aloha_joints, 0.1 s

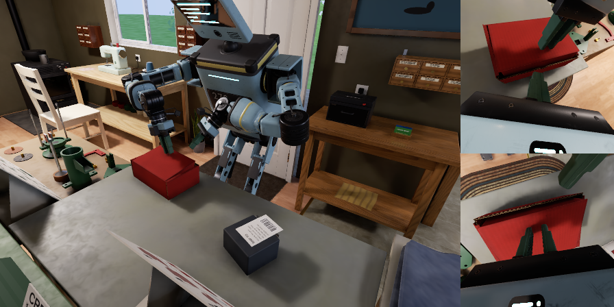R joints 104 27 -83 99 86 -76 74, 493 -29 915, 1 31 -95, 4 95 31, 18. L joints 100 37 -94 138 30 -74 73, 421 36 928, 58 -41 -70, -57 -82 0, 0. Torso joints 423. Base. Camera 1121 714 1424, -72 -50 -48, -58 82 2
[1.749, 0.641, -1.638, 2.411, 0.521, -1.293, 1.274, 0.00, 1.818, 0.467, -1.454, 1.729, 1.497, -1.325, 1.285, 0.17, 0.423, 0.000, 0.000, 0.000]

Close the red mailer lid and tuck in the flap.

[1.755, 0.653, -1.632, 2.423, 0.531, -1.295, 1.271, 0.01, 1.809, 0.468, -1.458, 1.732, 1.488, -1.317, 1.286, 0.17, 0.422, 0.000, 0.000, 0.000]
